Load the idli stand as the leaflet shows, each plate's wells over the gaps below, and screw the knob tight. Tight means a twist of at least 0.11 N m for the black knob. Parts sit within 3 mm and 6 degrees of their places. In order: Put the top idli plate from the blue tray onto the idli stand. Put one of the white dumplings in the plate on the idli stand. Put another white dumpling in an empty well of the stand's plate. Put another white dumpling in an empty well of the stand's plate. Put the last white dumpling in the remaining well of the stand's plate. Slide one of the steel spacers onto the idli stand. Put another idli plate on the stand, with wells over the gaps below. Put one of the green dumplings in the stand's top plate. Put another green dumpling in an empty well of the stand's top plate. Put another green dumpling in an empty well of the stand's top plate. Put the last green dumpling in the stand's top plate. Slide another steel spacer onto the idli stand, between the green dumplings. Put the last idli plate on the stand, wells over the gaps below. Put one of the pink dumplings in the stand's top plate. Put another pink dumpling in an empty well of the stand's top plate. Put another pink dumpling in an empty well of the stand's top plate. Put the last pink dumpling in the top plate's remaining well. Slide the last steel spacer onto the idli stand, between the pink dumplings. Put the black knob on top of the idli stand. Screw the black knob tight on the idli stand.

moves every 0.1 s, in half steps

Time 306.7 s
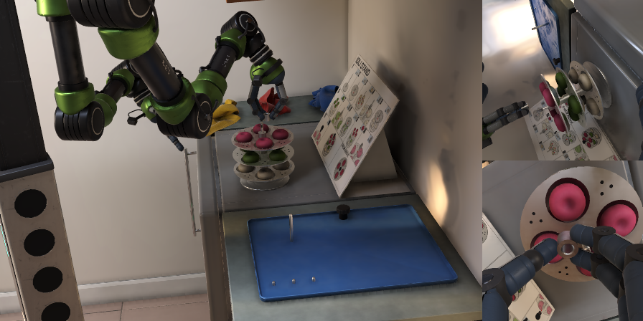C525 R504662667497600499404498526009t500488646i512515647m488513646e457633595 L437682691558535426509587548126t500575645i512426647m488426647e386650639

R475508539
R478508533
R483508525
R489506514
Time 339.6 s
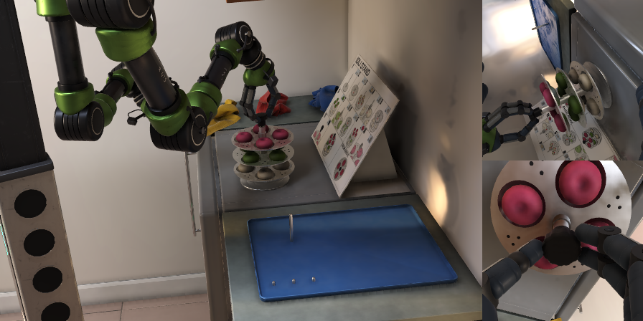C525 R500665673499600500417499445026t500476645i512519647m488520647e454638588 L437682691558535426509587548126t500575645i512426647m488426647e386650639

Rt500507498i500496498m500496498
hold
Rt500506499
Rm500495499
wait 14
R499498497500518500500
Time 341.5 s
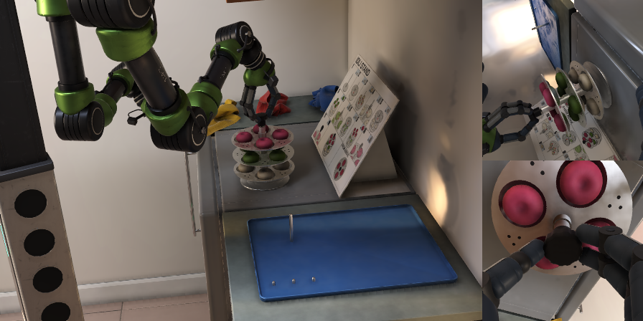C525 R500665673499600500417499445026t500477645i512520646m488520647e454638588 L437682691558535426509587548126t500575645i512426647m488426647e386650639

R499498497500548500500
R499500497500578500500
R499500497500596500500
R499498497498604499500
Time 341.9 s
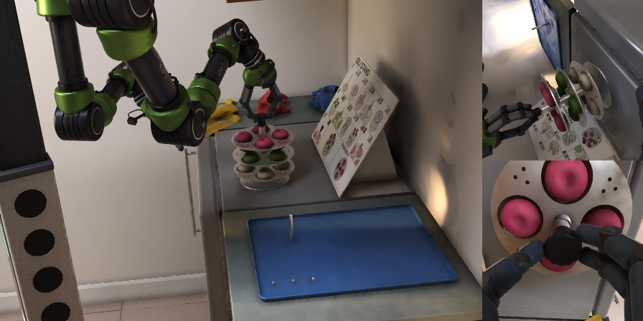C525 R500665673498600500402499481026t500477645i512520646m488520647e454636591 L437682691558535426509587548126t500575645i512426647m488426647e386650639

R499498497498608499500
R499498497499590497500
R499498497499560497500
hold
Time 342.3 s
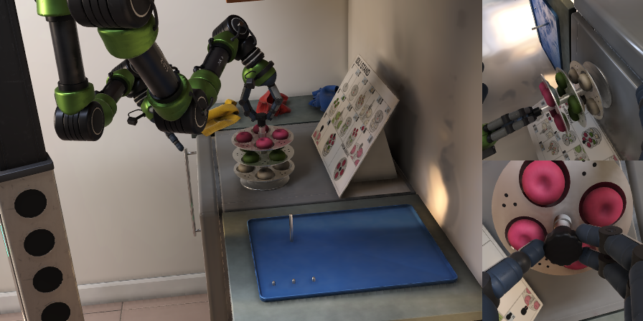C525 R500665673500600500403499526026t500477645i512520646m488520647e455631598 L437682691558535426509587548126t500575645i512426647m488426647e386650639

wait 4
Rt500503499i500498499m500497499
Rt500499500i500499500m500499500
Rt500498500i500502500m500502500
Rt500497500i500503500m500503500
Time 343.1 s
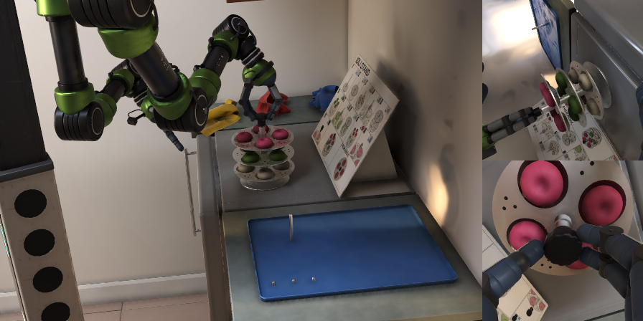C525 R500665673500600500404500528029t500476645i512521647m488521647e455631599 L437682691558535426509587548126t500575645i512426647m488426647e386650639

Rt500496500i500504500m500504500
Rt500497500
Rt500499500i500503500m500503500
hold
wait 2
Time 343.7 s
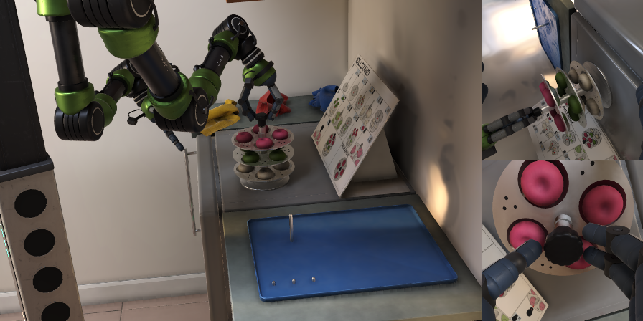C525 R500665673500600500404500528036t500473645i512525647m488526647e455631599 L437682691558535426509587548126t500575645i512426647m488426647e386650639

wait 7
R499498497500488500500
R499498497500468500500
R498498496500448500500
R498500496500436500500
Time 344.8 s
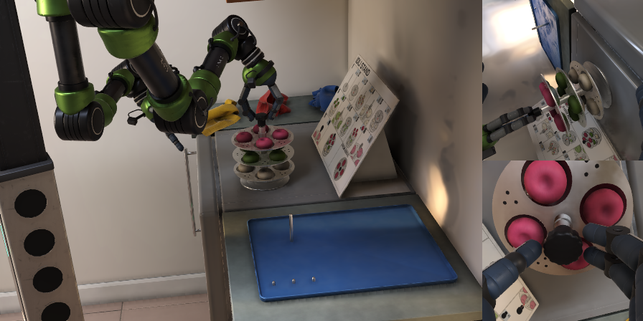C525 R500665673499600500401499516036t500473645i512525647m488526647e455632597 L437682691558535426509587548126t500575645i512426647m488426647e386650639

R498498496501430498500
R499498497503430499500
R499498497503428499500
R499500497502428501500
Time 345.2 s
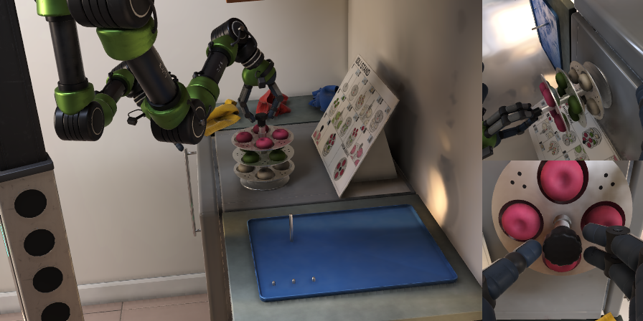C525 R500665673499600500402499478036t500473645i512525647m488526647e454636592 L437682691558535426509587548126t500575645i512426647m488426647e386650639

R499500497500428500500
R499498497500440500500
hold
hold
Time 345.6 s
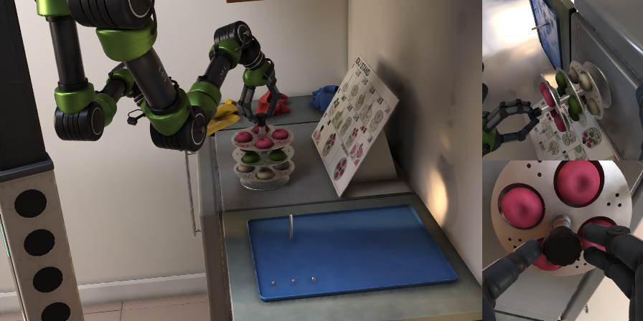C525 R500665673499600499415499447036t500473645i512525647m488526647e454638588 L437682691558535426509587548126t500575645i512426647m488426647e386650639

hold
hold
hold
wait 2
Rt500505500i500495500m500494500
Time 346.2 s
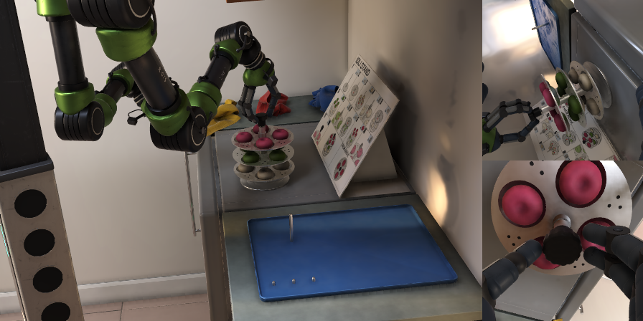C525 R500665673499600500416499445036t500473645i512525647m488526647e454638588 L437682691558535426509587548126t500575645i512426647m488426647e386650639

hold
Rt500505500
Rt500499500i500495500m500494500
R499500497t500499500i500495500m500494500
Ri500498500m500499499
